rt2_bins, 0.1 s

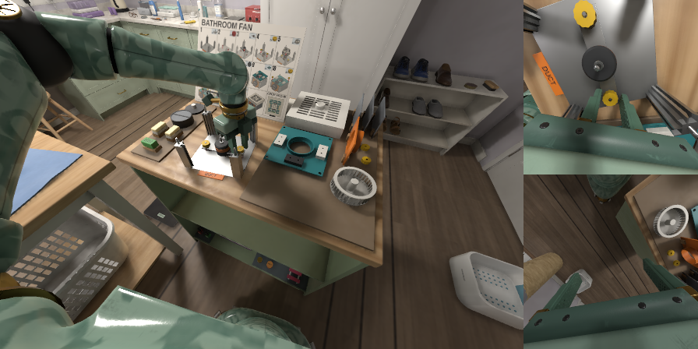R 418 -359 1114, 0 0 -100, 50 87 0, 110. L 560 184 897, 0 0 -100, 88 -48 0, 32. Base. Head 14 51. Camera 186 19 1263, 61 16 -78, 25 -97 0

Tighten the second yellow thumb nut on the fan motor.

0 128 128 128 128 128 128 0 128 128 128 128 128 128 180 128 128 128 128 128
